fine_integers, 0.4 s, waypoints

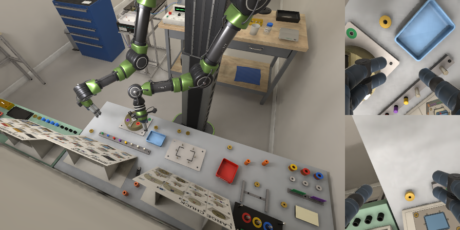R 526 -463 971, 0 0 -100, 5 100 0, 78, tips 0 -49 146, 12 46 146, -12 47 147. L 450 -94 979, -1 -1 -100, 72 70 -1, 42, tips 0 30 146, 12 -29 147, -12 -29 147. Base. Camera 798 337 1808, -48 -32 -81, -50 86 -4
52599,-46332,97144,740,31399,-60,7827,0,-4852,14561,1152,4650,14647,-1151,4721,14654,45008,-9424,97947,-12178,-28932,124,4178,0,3025,14561,1151,-2864,14651,-1151,-2862,14677,0,0,0

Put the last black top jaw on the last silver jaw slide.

54914,-38727,98606,1316,31347,96,4298,0,-2952,14570,1151,2764,14653,-1152,2815,14662,48386,741,99157,-10141,-29714,-35,4193,0,3032,14557,1152,-2877,14645,-1152,-2874,14671,-36,10,1
